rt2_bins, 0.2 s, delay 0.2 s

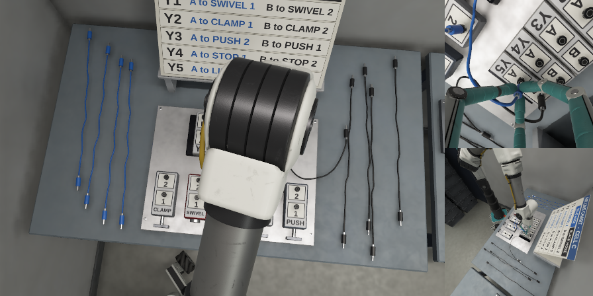R 288 -638 96, -11 -14 -98, 82 -57 -1, 7, tips 0 -9 199, 9 2 199, -9 7 199. Base. Camera 148 -366 1083, 19 -15 -97, -64 -77 -1

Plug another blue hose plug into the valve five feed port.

0 128 128 127 131 133 128 255 128 128 128 128 128 128 128 128 128 128 128 128
